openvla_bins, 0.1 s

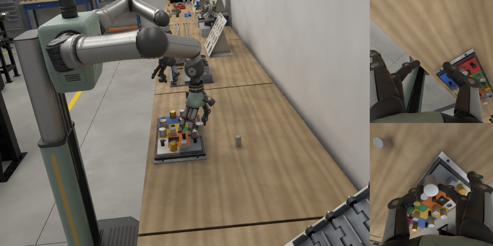R 60 5 1500, 10 90 42, -72 36 -60, 25, tips 0 -23 145, 23 78 145, 0 20 147, -23 87 141. L -77 -219 1916, 9 90 42, 75 22 -62, 48, tips 0 34 145, 23 -101 131, 0 -32 146, -23 -102 129. Base. Camera 772, -9 -90 -42

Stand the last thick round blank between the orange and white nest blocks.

116 128 131 129 130 128 21 128 128 128 128 128 128 128 128 128 128 128 128 128 128 128 128 128 128 97 128 128 128 128 128 128 128 128 128 128 128 128 128 128 128
